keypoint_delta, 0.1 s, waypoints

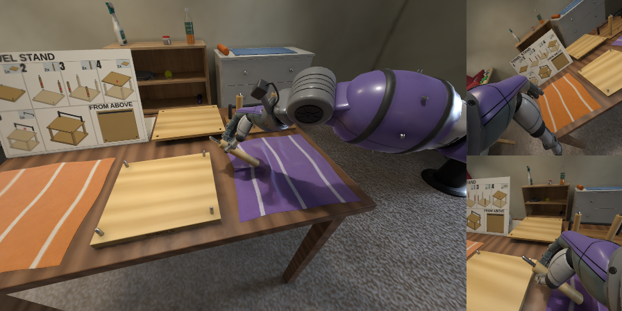R -15 253 350, -57 81 -10, -17 0 99, 16, tips 16 29 125, 21 60 126, 4 60 125, -13 59 122. L -454 57 23, 0 100 0, 21 0 -98, 96, tips 15 12 123, 21 -106 124, 4 -106 125, -13 -107 122. Base. Head -12 40. Camera 349, 0 64 77, 100 0 0

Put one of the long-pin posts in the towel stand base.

R510498507469470495470470467t500522493i500488496m500494498r501497500 L500500500 B500500500 E505500
